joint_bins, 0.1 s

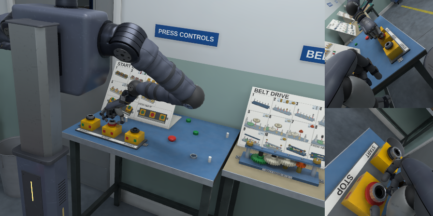R joints 40 40 -81 113 61 -49 -27, 329 -29 60, 1 0 -100, -4 100 0, 30, tips 16 16 107, 16 78 108, 7 44 74, -10 40 66, -21 39 60. L joints 32 72 -48 86 129 -81 -102, 398 359 171, -5 -25 -97, 16 95 -26, 19, tips 15 -23 125, 15 -70 125, 6 -43 74, -10 -41 66, -22 -39 59. Torso joints 789. Camera -843 -676 700, 88 30 -38, 36 -93 8

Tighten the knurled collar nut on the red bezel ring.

134 124 125 121 147 121 99 79 128 128 128 128 128 128 128 128 128 128 128 128 128 128 128 128 128 128 128 128 128 128 51 128 128 128 128 128 128 128 128 128 128 128 128 128 128 128 128
